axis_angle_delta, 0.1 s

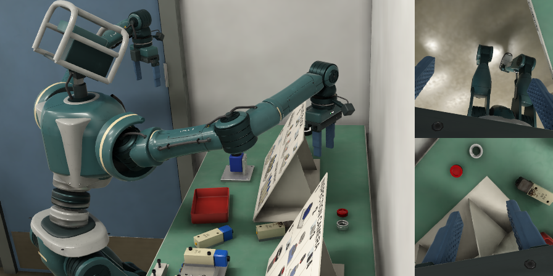R 474 -508 1061, -1 0 -100, -98 -20 1, 52. L 367 198 1141, 0 0 -100, 0 -100 0, 110. Base. Camera -615 -1495 1740, 53 75 -40, 79 -61 -9

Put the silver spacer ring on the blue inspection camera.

right position: 0.5 -2.3 -4.4; rotation: 0.01 -0.05 -1.00 10.2
left position: 0.0 0.0 0.0
